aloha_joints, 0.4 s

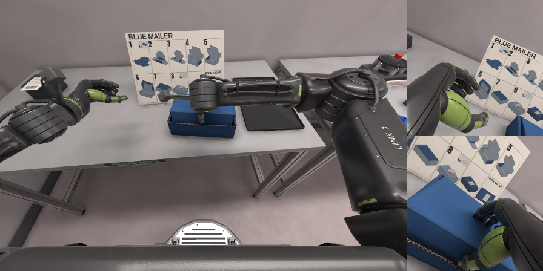R joints 92 17 -93 107 44 -90 94, 512 6 930, 19 -2 -98, 98 -6 19, 74, tips 15 5 125, 21 92 125, 4 95 125, -12 89 122, -27 86 110. L joints 30 81 -31 132 24 -47 128, 505 279 1016, 63 -60 -50, -74 -65 -15, 42, tips 15 -18 124, 21 -75 126, 4 -76 125, -13 -76 121, -27 -78 109. Torso joints 350. Base. Head 0 52. Camera 97 2 1311, 61 0 -79, 0 -100 0
[0.525, 1.407, -0.537, 2.309, 0.423, -0.826, 2.238, 0.44, 0.015, -0.018, 0.124, 0.021, -0.075, 0.126, 0.004, -0.076, 0.125, -0.013, -0.076, 0.121, -0.027, -0.078, 0.109, 1.612, 0.300, -1.630, 1.865, 0.763, -1.575, 1.648, 0.77, 0.015, 0.005, 0.125, 0.021, 0.092, 0.125, 0.004, 0.095, 0.125, -0.012, 0.089, 0.122, -0.027, 0.086, 0.110, 0.350, 0.000, 0.000, 0.000, -0.001, 0.908]

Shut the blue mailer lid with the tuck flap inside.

[0.526, 1.405, -0.538, 2.307, 0.424, -0.827, 2.235, 0.44, 0.015, -0.018, 0.124, 0.021, -0.076, 0.125, 0.004, -0.076, 0.125, -0.013, -0.076, 0.121, -0.027, -0.078, 0.109, 1.601, 0.304, -1.629, 1.893, 0.765, -1.592, 1.673, 1.00, 0.015, -0.010, 0.123, 0.021, 0.106, 0.124, 0.004, 0.105, 0.126, -0.012, 0.104, 0.122, -0.028, 0.103, 0.103, 0.350, 0.000, 0.000, 0.000, -0.001, 0.908]
